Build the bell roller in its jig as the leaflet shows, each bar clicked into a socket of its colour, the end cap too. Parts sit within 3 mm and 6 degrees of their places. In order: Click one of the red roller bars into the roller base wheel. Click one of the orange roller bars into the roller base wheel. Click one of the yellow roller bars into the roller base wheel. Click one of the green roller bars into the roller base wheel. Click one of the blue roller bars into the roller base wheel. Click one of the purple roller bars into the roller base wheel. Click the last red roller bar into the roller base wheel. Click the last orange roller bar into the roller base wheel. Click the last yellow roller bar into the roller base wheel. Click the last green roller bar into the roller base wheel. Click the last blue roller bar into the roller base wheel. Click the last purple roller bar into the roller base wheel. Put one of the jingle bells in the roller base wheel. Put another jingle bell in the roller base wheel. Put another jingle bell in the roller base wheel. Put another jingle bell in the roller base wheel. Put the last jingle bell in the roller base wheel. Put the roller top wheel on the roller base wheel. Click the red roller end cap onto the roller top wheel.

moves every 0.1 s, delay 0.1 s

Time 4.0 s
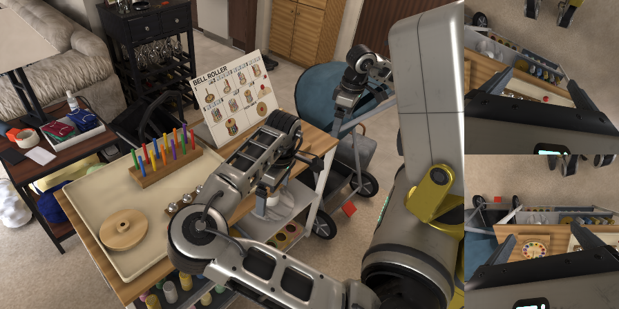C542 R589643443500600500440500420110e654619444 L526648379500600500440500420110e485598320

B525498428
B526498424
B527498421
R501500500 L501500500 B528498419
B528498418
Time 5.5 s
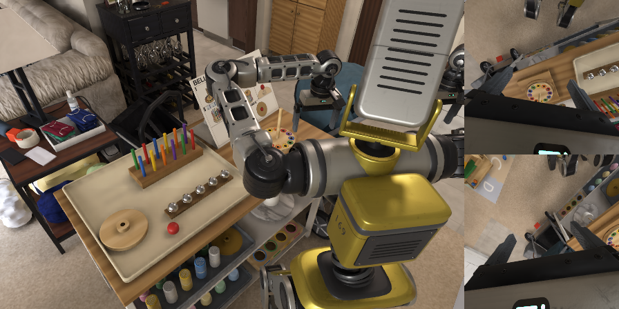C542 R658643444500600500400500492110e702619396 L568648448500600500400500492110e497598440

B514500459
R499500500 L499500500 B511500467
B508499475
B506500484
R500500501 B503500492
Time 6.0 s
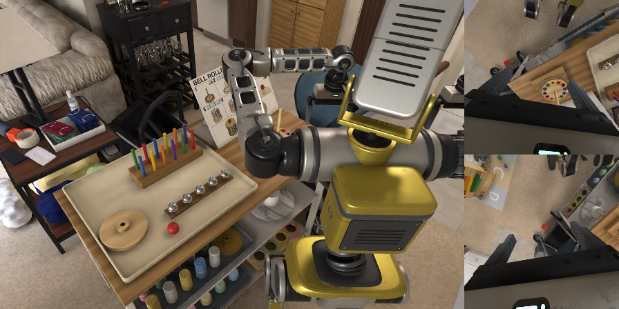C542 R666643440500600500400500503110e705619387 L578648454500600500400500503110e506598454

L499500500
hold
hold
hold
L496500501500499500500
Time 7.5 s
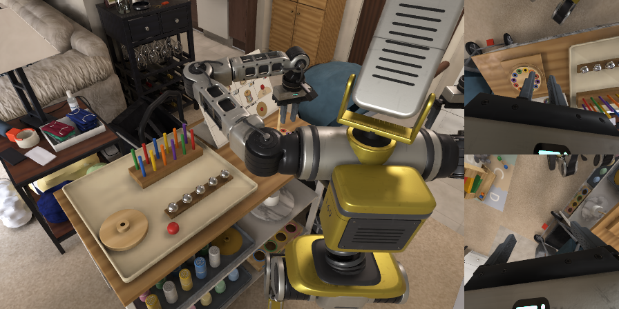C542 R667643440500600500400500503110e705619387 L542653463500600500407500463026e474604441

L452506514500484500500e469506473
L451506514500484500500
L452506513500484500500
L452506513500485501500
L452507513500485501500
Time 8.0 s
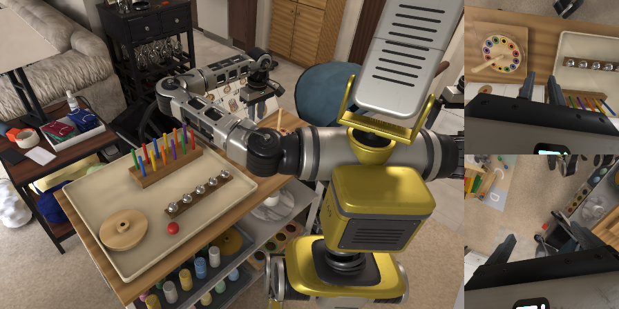C542 R667643440500600500400500503110e704620388 L516656471500600500422500438026e459609427

L452507513500484500500
L452507513500484500500
L452506514500484501500
L452506514500484501500e493501487
L453508513500484500500
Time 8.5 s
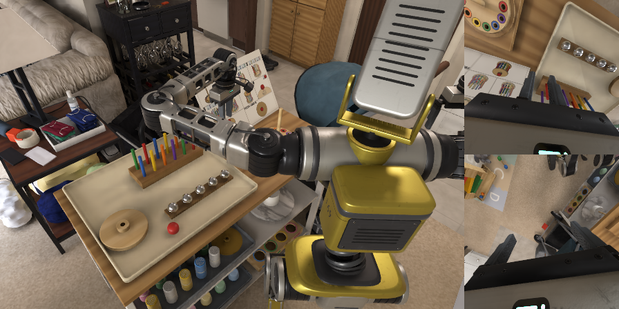C542 R667643440500600500400500504110e705620387 L490660478500600500444500417026e453612417

L454509513500485500500
L457513512500487501500
L463517511500489501500
L470519508501491501500
L476520506501493500500
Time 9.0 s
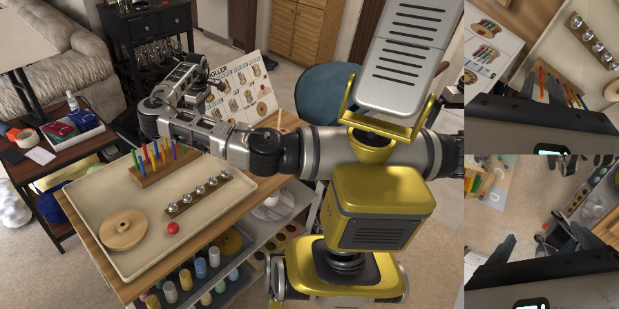C542 R667643440500600500400500503110e705619387 L469668484500600500465500406026e452614414

L483518505500496500500
L488515504500497500500
L493511502
L495507501
L498504500
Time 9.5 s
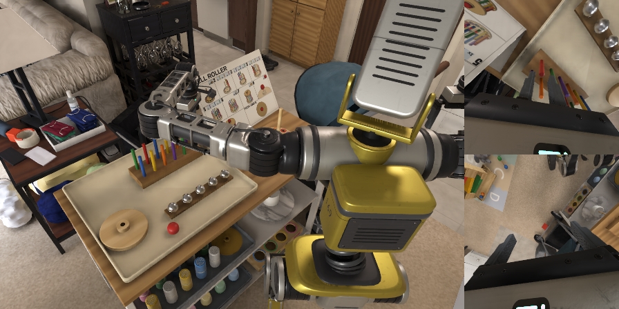C542 R667643440500600500400500503110e705619387 L462675485500600500469500405026e452616414

hold
L500500500
hold
L500500500
L501503500
L500508500
L500515500
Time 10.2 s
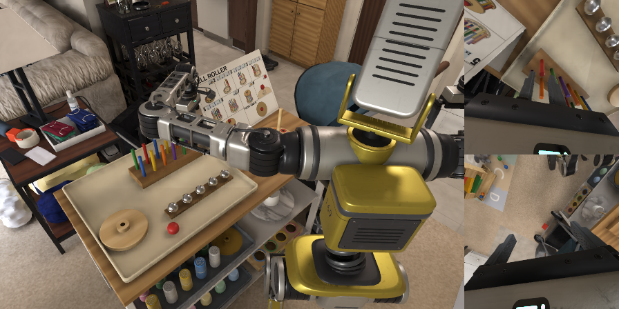C542 R667643440500600500400500503110e705619387 L463676485500600500469500405026e452617414

L501520500
L501520499
L500517500
L500512500
L500507500
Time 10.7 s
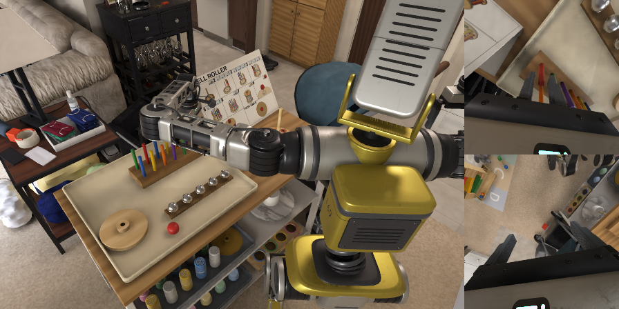C542 R667643440500600500400500503110e704619387 L463686485500600500469500405026e452619415

hold
hold
L500500500500499500474
hold
hold
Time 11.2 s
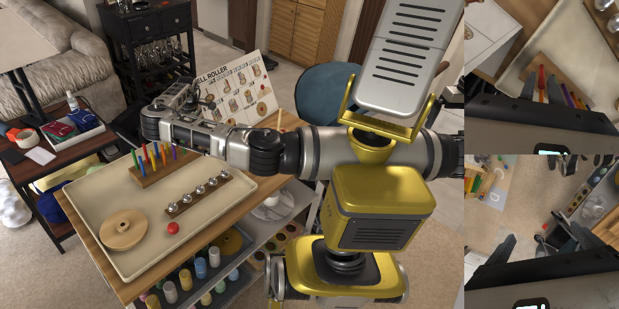C542 R667643440500600500400500503110e705619387 L463687485500600500470500405011e452619415

hold
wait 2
L501496500
L501490500
L500481501
L500474500
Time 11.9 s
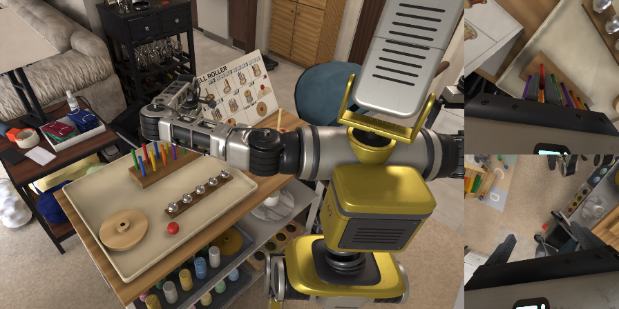C542 R667643440500600500400500503110e704619387 L463683485500600500470500405011e452618415

Re500500501 L502471501500501500500e500489499
L506473502
L515479506500501500500
L524486510500502500500
L534492515500503500500
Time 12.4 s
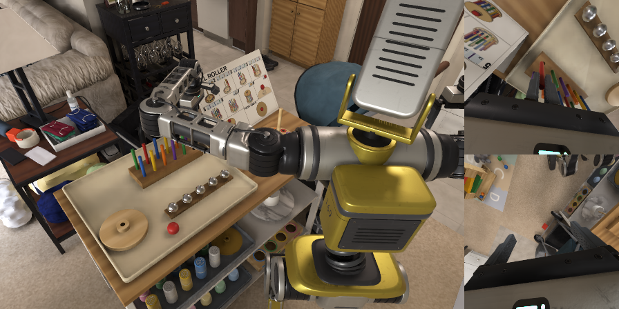C542 R667643440500600500400500503110e704619387 L469670488500600500468500405011e453614417

L542497518500504500500
L546500519500504500500
L548500519500504500500
L549500519500504500500
L549501520500504500500
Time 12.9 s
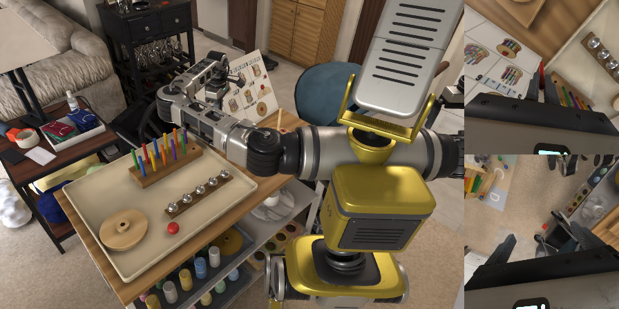C542 R667643440500600500400500503110e704619387 L493669498500600500461500408011e464614432

L549501520500504500500
L549501519501504500500e532497528
L549501519501505500500e534497526
L549501520500505499500e538499525
L550502519500504499500
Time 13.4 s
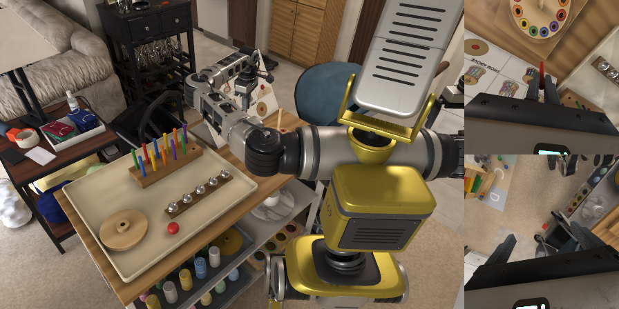C542 R667642440500600500400500504110e705619387 L520670508500600499454500411011e482613448

L549503516501504500500
L548503511501504500500
L546504506500503500500
L542504501500503500500
L536504498
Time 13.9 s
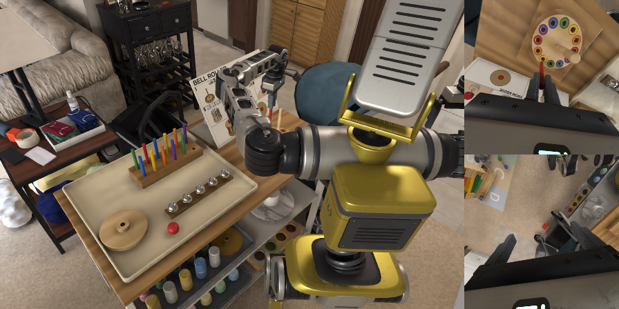C542 R667643440500600500400500504110e705619387 L545672513500600499448499415011e503614456

L528504496501502500500
L521503496
L514502497
L509501498
hold
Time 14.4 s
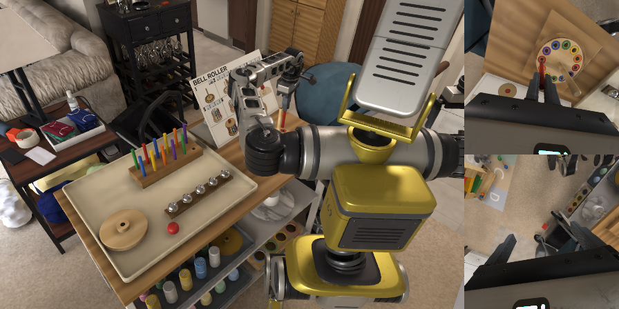C542 R667643440500600500400500503110e705619387 L556673512500600500446500416011e509615457

hold
L500500500
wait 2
L501502499
L501504498
L501505499
L500505500
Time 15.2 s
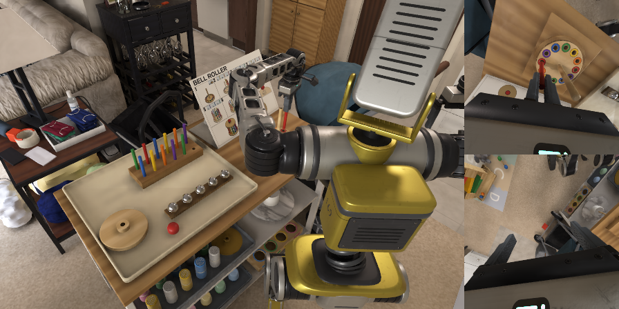C542 R667643440500600500400500503110e705619387 L557675511500600500446500416011e509616457

L500505500
L499505499
L499504499
L500503500
L500503500
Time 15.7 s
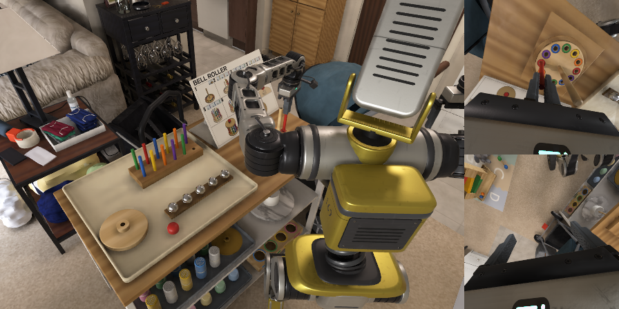C542 R667643440500600500400500503110e705619387 L556677511500600500446500416011e509617457

L500503500
L500503500
L500503500
L500504500
L500502500
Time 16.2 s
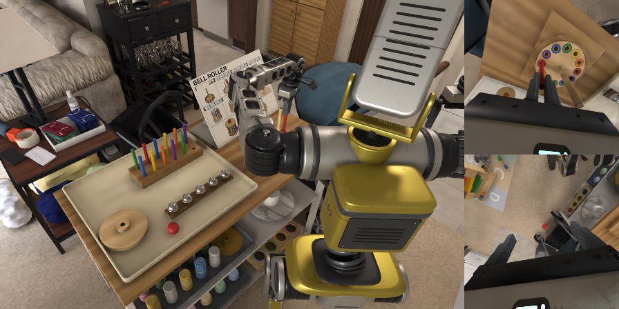C542 R667643440500600500400500503110e705619387 L556678511500600500446500416011e509618457

L500502500
L500502500
L500502500
L500502500
L500502500
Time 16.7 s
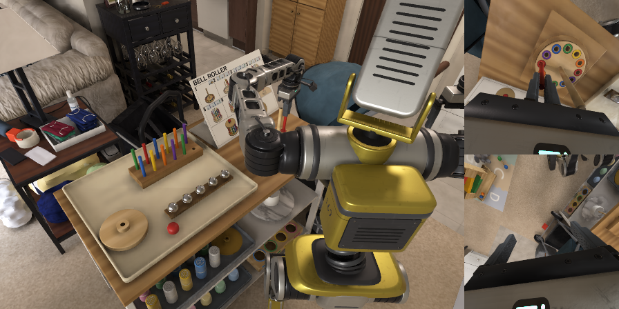C542 R667643440500600500400500503110e705619387 L556679511500600500446500416011e509618457

L500503500
L500503500
L500504500
L501504500
L501505500
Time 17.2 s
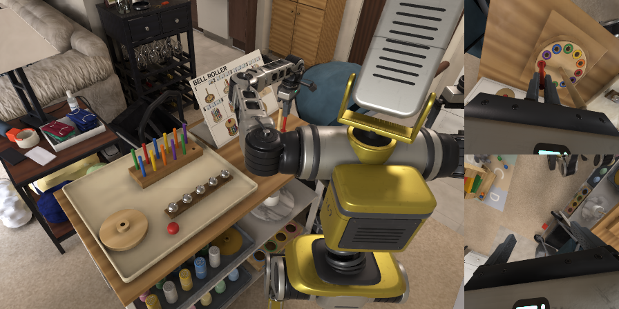C542 R667643440500600500400500503110e705619387 L556680511500600500446500416011e509618457

L500506499
L500507499
hold
L500501501
L500501500
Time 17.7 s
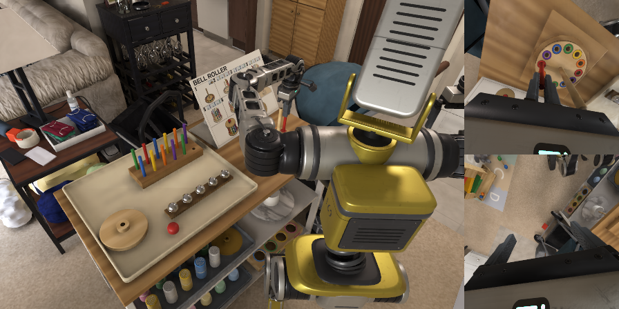C542 R667643440500600500400500503110e705619387 L556680511500600500446500416011e509618457

hold
hold
hold
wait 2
L501500499
hold
